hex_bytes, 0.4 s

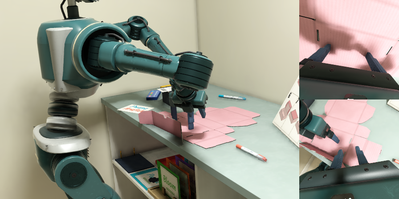R 136 443 1450, 28 76 59, 89 2 -45, 39. L 91 524 1604, 0 100 0, 48 0 -88, 110. Base. Camera 1338, -2 25 97, 100 8 0

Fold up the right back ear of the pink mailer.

8B996E8C170454B97F747800800800800800800001800800800
